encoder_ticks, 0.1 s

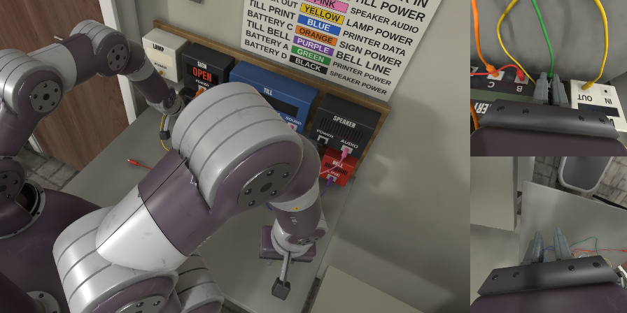R joints 30 -18 56 120 22 18 -76, 270 -281 207, 13 6 -99, -43 90 0, 24. L joints -2 55 31 68 9 -6 -8, 621 176 64, 53 0 -85, 0 100 0, 11. Torso joints 789. Base. Camera -50 -307 896, 57 26 -78, 48 -88 6
2393,1844,2684,3416,2295,2257,1183,24,2028,2669,2402,2824,2148,1978,1963,11,789,0,0,2048

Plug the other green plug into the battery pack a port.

2393,1846,2684,3415,2294,2257,1184,24,2027,2685,2381,2818,2174,1987,1938,0,789,0,0,2048
